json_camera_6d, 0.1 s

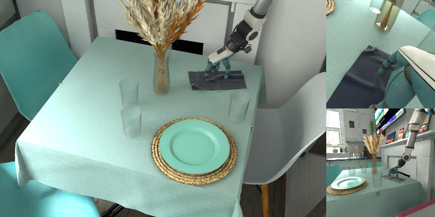R 230 -135 1606, 1 82 57, -100 3 -3, 44, tips 13 7 123, 21 87 125, 6 44 74, -10 40 66. Camera 1046, 0 -71 -70
{"arm": {"position": [0.230, -0.135, 1.606], "rotation": [0.040, 0.567, -0.823, -0.999, 0.029, -0.028], "gripper": 0.044, "thumb": [0.013, 0.007, 0.123], "index": [0.021, 0.087, 0.125], "middle": [0.006, 0.044, 0.074], "ring": [-0.010, 0.040, 0.066]}}

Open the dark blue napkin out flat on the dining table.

{"arm": {"position": [0.230, -0.134, 1.608], "rotation": [0.045, 0.568, -0.822, -0.999, 0.026, -0.036], "gripper": 0.037, "thumb": [0.013, 0.009, 0.124], "index": [0.021, 0.077, 0.126], "middle": [0.006, 0.044, 0.075], "ring": [-0.010, 0.040, 0.066]}}
